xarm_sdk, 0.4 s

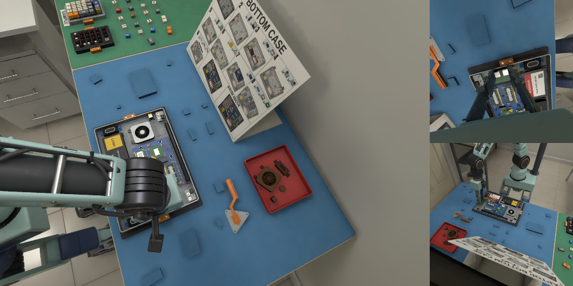R 404 -196 42, -1 -1 -100, -100 7 0, 35. Camera 451 -280 632, 24 30 -92, 89 -45 8
arm.set_servo_cartesian([403.7, -196.4, 41.6, 179.8, -0.6, -94.1])
arm.set_gripper_position(213)

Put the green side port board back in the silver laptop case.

arm.set_servo_cartesian([403.9, -196.6, 37.6, 180.2, -0.7, -93.6])
arm.set_gripper_position(178)
